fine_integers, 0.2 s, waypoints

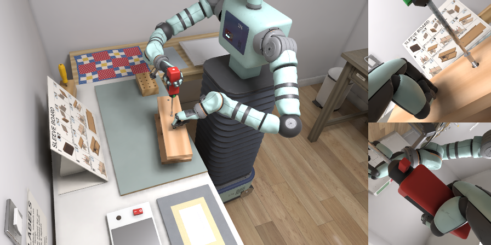R 447 168 1191, 49 87 -6, -87 49 4, 5, tips 11 34 99, 17 54 102, 4 49 101. L 446 218 1005, 36 -13 -92, -93 7 -37, 0, tips 18 -37 68, 14 -44 106, 5 -37 62. Base. Camera 809 977 1867, -33 -63 -70, -90 42 5
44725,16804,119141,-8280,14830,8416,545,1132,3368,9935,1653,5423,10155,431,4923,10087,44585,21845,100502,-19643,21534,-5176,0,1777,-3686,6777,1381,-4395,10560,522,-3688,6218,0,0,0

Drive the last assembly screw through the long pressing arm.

45172,16815,118341,-8205,14725,8270,0,1799,5993,8274,1693,3556,9583,432,4758,10045,44788,21933,99296,-19698,21698,-4960,0,1773,-3696,6783,1372,-4355,10476,520,-3688,6208,-1,0,-2
